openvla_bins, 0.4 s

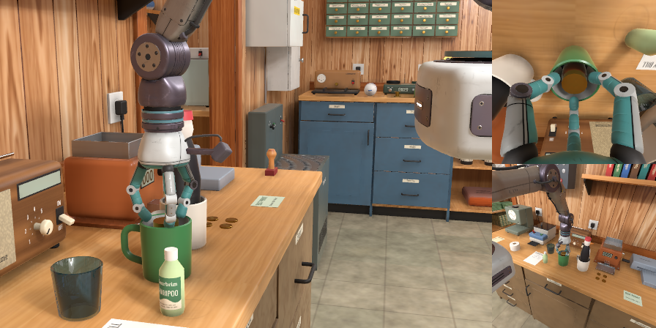R -118 75 844, 0 98 20, -68 15 -72, 44, tips 0 -28 122, 25 15 123, -25 14 122. Camera 1194, 0 -98 -20

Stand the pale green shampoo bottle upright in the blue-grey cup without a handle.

135 119 87 128 81 119 119 128 126 128 128 128 128 126 129 128
